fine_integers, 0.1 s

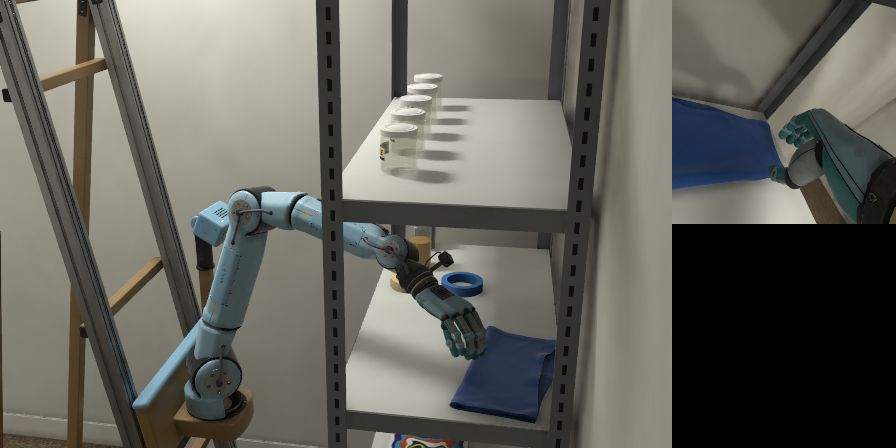R 891 -285 1037, 29 -25 -92, 71 -59 38, 44, tips 15 17 124, 21 76 126, 4 76 126, -12 76 121, -27 79 109. Camera 941 -1700 1815, -20 92 -34, 98 20 -2
89145,-28536,103664,25097,11807,2295,4442,1518,1674,12434,2125,7605,12550,384,7627,12550,-1212,7639,12122,-2732,7897,10901

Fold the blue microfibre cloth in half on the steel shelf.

82942,-26297,104212,24879,14056,2165,4438,1510,1683,12434,2129,7601,12553,392,7704,12489,-1222,7568,12142,-2714,7861,10873
